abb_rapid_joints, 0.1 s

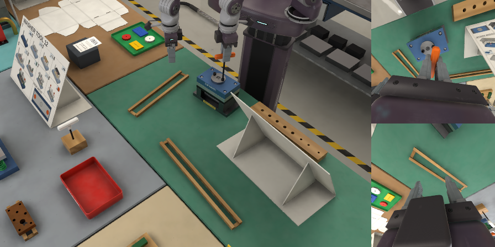R joints 3 15 49 94 1 22 -134, 396 -205 1032, 0 1 -100, 76 65 0, 60. L joints -28 13 32 105 0 30 -14, 357 28 1100, 0 0 -100, 67 74 0, 15. Torso joints 877. Base. Camera 1385 559 1974, -55 -39 -74, -57 82 0
T_ROB_R: MoveAbsJ [2.8,15.2,48.7,93.7,0.7,22.3,-134.3], vmax, fine, tool0;
T_ROB_R: g_MoveTo 60.4;
T_ROB_L: MoveAbsJ [-28.4,13.1,32.2,105.2,-0.2,29.5,-13.7], vmax, fine, tool0;
T_ROB_L: g_MoveTo 15.2;
Set_torso [877.1];
Set_base [0.0,0.0,0.0];

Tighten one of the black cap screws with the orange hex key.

T_ROB_R: MoveAbsJ [2.8,15.2,48.7,93.6,0.7,22.4,-134.4], vmax, fine, tool0;
T_ROB_L: MoveAbsJ [-28.3,13.6,32.2,104.8,-0.1,29.6,-40.9], vmax, fine, tool0;
T_ROB_L: g_MoveTo 0.2;
Set_base [0.0,0.1,0.0];
